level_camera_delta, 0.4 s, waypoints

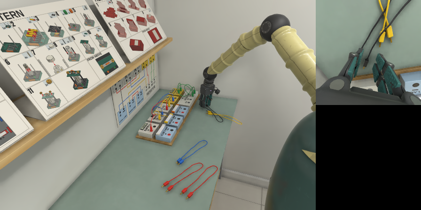R 276 784 1330, -7 99 12, -82 1 -57, 36. Base. Camera 1647, -3 51 86, 100 6 0

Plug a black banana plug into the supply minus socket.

R498499496498505500500 B500500500
